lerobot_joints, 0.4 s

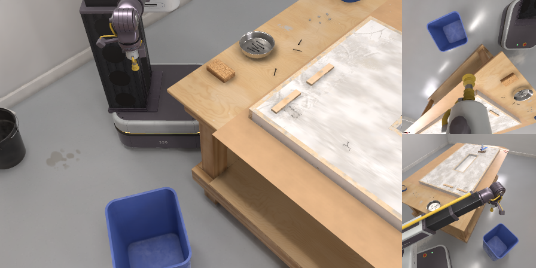R joints 88 106 126 132 0 -106 -100, 68 -711 1113, 0 0 -100, -20 98 0, 40. Torso joints 605. Camera 378 -1790 2151, -6 61 -79, 100 4 -5
{"j1.pos": 88.5, "j2.pos": 105.8, "j3.pos": 126.0, "j4.pos": 132.5, "j5.pos": -0.2, "j6.pos": -105.8, "j7.pos": -99.9, "grip.pos": 100, "t1.pos": 605.0}

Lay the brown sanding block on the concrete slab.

{"j1.pos": 83.0, "j2.pos": 104.9, "j3.pos": 91.4, "j4.pos": 97.7, "j5.pos": 0.1, "j6.pos": -105.1, "j7.pos": -105.7, "grip.pos": 100, "t1.pos": 605.0}
